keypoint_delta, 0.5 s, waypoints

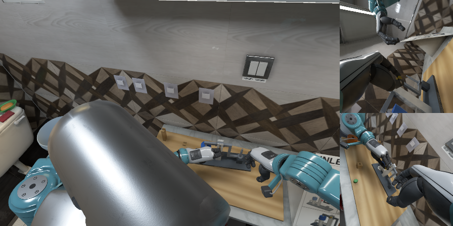R 220 626 295, 0 100 0, -25 0 97, 34, tips 15 22 124, 24 72 126, 6 71 125. L 129 707 409, 70 61 36, -69 71 14, 2, tips 15 -34 124, 16 -58 125, 7 -45 62. Base. Camera 848, -7 73 68, 100 9 0

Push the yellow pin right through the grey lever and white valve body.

R500500500501500495499500504t500500500m500500500 L503500502501498503495504505t501488496i502512496m500500500 B500500500
